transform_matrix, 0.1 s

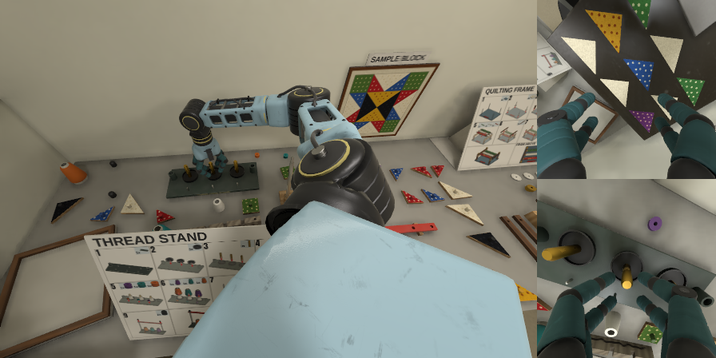R 479 -414 69, 0 0 -100, -57 -82 0, 28, tips 19 -22 130, 19 22 131, -19 22 131, -19 -22 131. L 434 315 313, 0 0 -100, 13 99 0, 80, tips 18 48 131, 19 -48 131, -19 -49 131, -19 48 131. Base. Head -64 52. Camera 87 -67 633, 27 -55 -79, -90 -44 0
right matrix: 0.823 -0.568 0.004 0.479 -0.568 -0.823 -0.004 -0.414 0.006 0.001 -1.000 0.069; gripper: 0.028; thumb: 0.019 -0.022 0.130; index: 0.019 0.022 0.131; middle: -0.019 0.022 0.131; ring: -0.019 -0.022 0.131
left matrix: -0.992 0.127 0.001 0.434 0.127 0.992 -0.002 0.315 -0.002 -0.002 -1.000 0.313; gripper: 0.080; thumb: 0.018 0.048 0.131; index: 0.019 -0.048 0.131; middle: -0.019 -0.049 0.131; ring: -0.019 0.048 0.131
base: 0.000 0.000 0.000
head: -1.111 0.910

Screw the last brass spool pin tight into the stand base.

right matrix: 0.990 -0.141 0.004 0.475 -0.141 -0.990 -0.002 -0.423 0.005 0.001 -1.000 0.069; index: 0.019 0.023 0.131
left matrix: -0.992 0.127 0.001 0.434 0.127 0.992 -0.001 0.315 -0.001 -0.001 -1.000 0.313; gripper: 0.081; middle: -0.019 -0.048 0.131
